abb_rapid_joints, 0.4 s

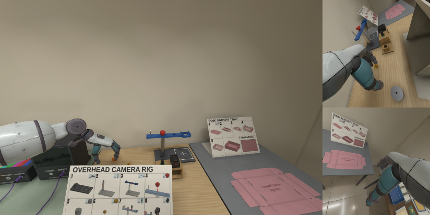R joints 35 94 14 101 91 -75 13, 619 -607 1246, 0 0 -100, 100 0 0, 119, tips 21 -13 152, 30 130 154, 6 130 155. L joints 138 97 -116 109 105 -54 -33, 562 546 974, 0 0 -100, -78 62 0, 70, tips 22 -13 153, 30 -103 155, 5 -103 154. Torso joints 449. Base. Head 25 17. Camera 216 39 1450, 87 40 -30, 42 -91 0
T_ROB_R: MoveAbsJ [34.9,94.4,14.3,101.3,91.2,-75.3,12.8], vmax, fine, tool0;
T_ROB_R: g_MoveTo 119.0;
T_ROB_R: Set_thumb [21.3,-13.5,151.9];
T_ROB_R: Set_index [30.0,129.6,153.6];
T_ROB_R: Set_middle [5.7,130.2,154.5];
T_ROB_L: MoveAbsJ [137.6,97.5,-115.7,108.7,105.3,-54.3,-33.3], vmax, fine, tool0;
T_ROB_L: g_MoveTo 70.0;
T_ROB_L: Set_thumb [21.6,-12.8,153.1];
T_ROB_L: Set_index [29.5,-103.2,154.7];
T_ROB_L: Set_middle [5.4,-103.3,154.4];
Set_torso [448.6];
Set_base [0.0,0.0,0.0];
Set_head [24.5,17.3];

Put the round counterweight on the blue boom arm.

T_ROB_R: MoveAbsJ [34.4,94.7,14.1,101.2,91.4,-74.9,12.7], vmax, fine, tool0;
T_ROB_L: MoveAbsJ [136.7,104.1,-119.7,108.4,106.7,-52.7,-43.0], vmax, fine, tool0;
T_ROB_L: g_MoveTo 70.7;
T_ROB_L: Set_thumb [22.0,-12.2,153.2];
T_ROB_L: Set_index [29.5,-103.4,154.7];
T_ROB_L: Set_middle [5.4,-103.6,154.5];
Set_torso [449.4];
Set_base [0.0,0.1,0.0];
